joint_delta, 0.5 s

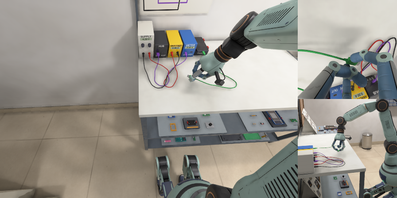R joints 16 1 107 27 58 -90, 442 -32 40, 16 30 -94, 46 82 34, 24, tips 0 28 98, 15 7 132, -15 6 132. Torso joints 79. Base. Camera 74 205 451, 55 -4 -84, -7 -100 0

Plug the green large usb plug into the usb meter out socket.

R476539443484430731485t500500500i495499498m504500497
